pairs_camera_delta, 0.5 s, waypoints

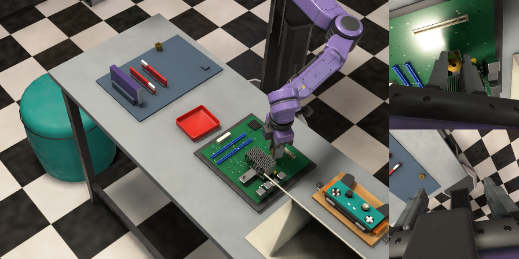R -255 -606 1807, 0 64 77, -27 -74 62, 94. L 237 61 1590, 0 64 77, 26 74 -62, 23. Base. Camera 1325, 0 -64 -76

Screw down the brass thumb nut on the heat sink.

R: position x=-1 y=-1 z=+0 rotation rx=+0.0 ry=+0.0 rz=+0.0 | L: position x=-1 y=+1 z=-1 rotation rx=+0.1 ry=+44.5 rz=+53.0 grip=-4 | base forward=+0 left=+0 turn_left=+0.0
